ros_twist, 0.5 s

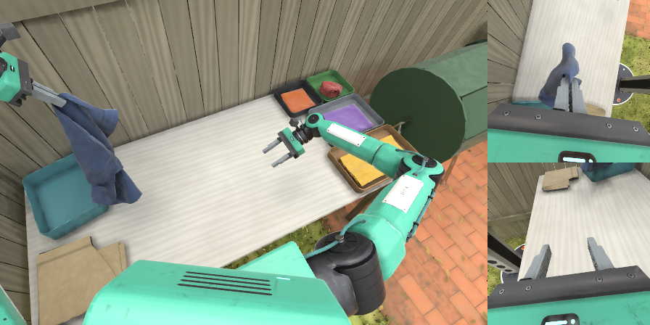R 528 -378 233, -1 89 -46, 100 1 0, 60. L 703 165 598, 2 -51 -86, -100 -4 0, 3. Base. Camera 85 -33 1067, 47 -25 -85, -43 -90 2

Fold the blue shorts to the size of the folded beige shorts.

right_twist: {linear: {x: 0.031, y: -0.025, z: 0.004}, angular: {x: 0.16, y: 0.00, z: 0.00}}
right_gripper: {position: 0.060}
left_twist: {linear: {x: -0.054, y: -0.127, z: 0.048}, angular: {x: -0.06, y: -0.01, z: -0.05}}
left_gripper: {position: 0.000}
cmd_vel: {linear: {x: 0.000, y: 0.000}, angular: {z: 0.000}}
